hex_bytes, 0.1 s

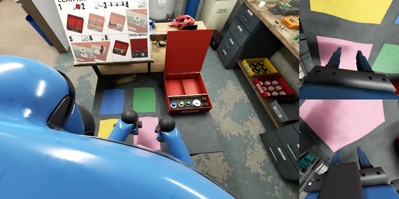R 74 762 181, -1 100 1, 34 -1 94, 51. L -85 757 222, 3 100 4, -2 -4 100, 47. Base. Head 26 60. Camera 825, 0 87 50, 100 0 0

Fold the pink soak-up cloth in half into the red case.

8937D98058037E178276183A7CE81982D8278C07FB800800800800800
